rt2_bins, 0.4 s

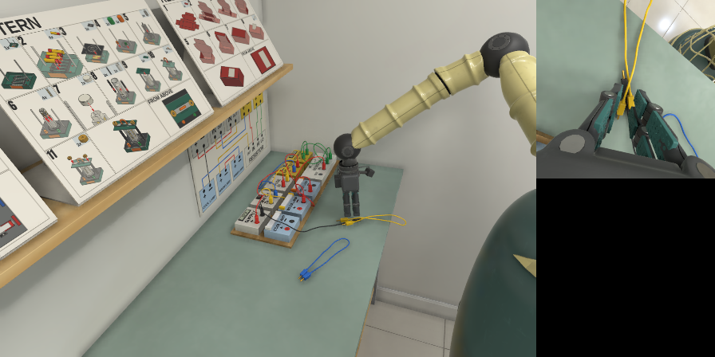R 700 -256 873, -13 -2 -99, -70 71 8, 22. Base. Camera 14 616 1647, 69 -52 -51, -63 -77 -6

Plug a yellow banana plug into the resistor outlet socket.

0 127 127 121 133 133 128 206 128 128 128
